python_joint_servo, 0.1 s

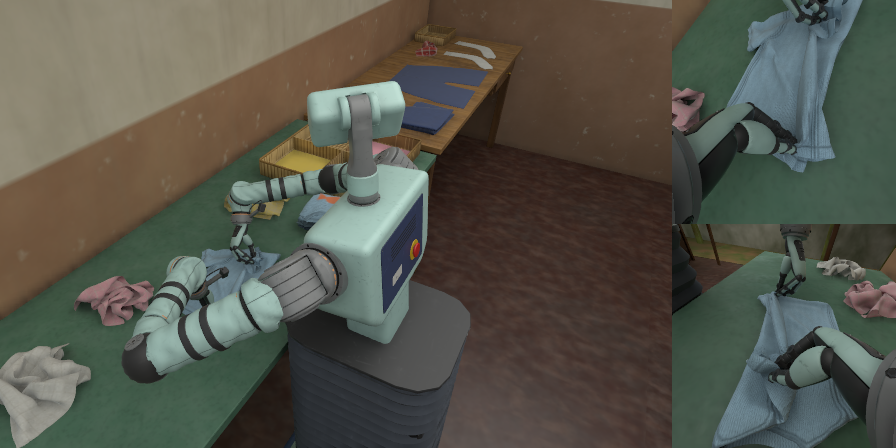R joints 55 36 -52 70 131 -95 -4, 443 -106 33, -58 0 -81, 21 97 -15, 0, tips 13 29 105, 18 41 105, 3 42 105. L joints 53 51 -64 108 87 -79 65, 399 117 28, -47 0 -88, -79 45 42, 0, tips 12 -36 105, 19 -43 106, 3 -41 106. Torso joints 251. Base. Camera -297 767 1016, 37 -71 -60, -88 -47 2
right.servo_j([0.952, 0.625, -0.907, 1.218, 2.281, -1.661, -0.075])
right.gripper.move(0.000)
right.move_thumb(0.013, 0.029, 0.105)
right.move_index(0.018, 0.041, 0.105)
right.move_middle(0.003, 0.042, 0.105)
left.servo_j([0.929, 0.883, -1.117, 1.891, 1.519, -1.382, 1.140])
left.gripper.move(0.000)
left.move_thumb(0.012, -0.036, 0.105)
left.move_index(0.019, -0.043, 0.106)
left.move_middle(0.003, -0.041, 0.106)
torso.move(0.251)
base.move(0.000, 0.000, 0.000)

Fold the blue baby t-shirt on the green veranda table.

right.servo_j([0.945, 0.633, -0.904, 1.236, 2.276, -1.655, -0.075])
right.move_thumb(0.016, 0.062, 0.089)
right.move_index(0.015, 0.020, 0.095)
right.move_middle(0.004, 0.033, 0.100)
left.servo_j([0.927, 0.885, -1.117, 1.896, 1.518, -1.381, 1.141])
left.move_thumb(0.017, -0.069, 0.089)
left.move_index(0.016, -0.021, 0.095)
left.move_middle(0.005, -0.029, 0.099)
